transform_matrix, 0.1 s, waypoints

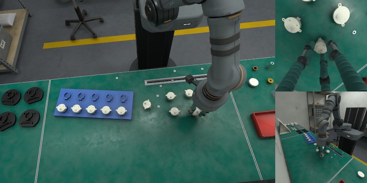R 555 75 835, 0 0 -100, -97 25 0, 33. Base. Camera 754 -163 1528, -42 0 -91, 10 99 -4
matrix: -0.254 -0.967 0.003 0.555 -0.967 0.254 0.001 0.075 -0.002 -0.002 -1.000 0.835; gripper: 0.033
base: 0.000 0.000 0.000

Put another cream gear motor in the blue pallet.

matrix: -0.261 -0.965 0.003 0.555 -0.965 0.261 -0.001 0.075 0.000 -0.003 -1.000 0.849; gripper: 0.027
base: 0.000 0.001 0.000
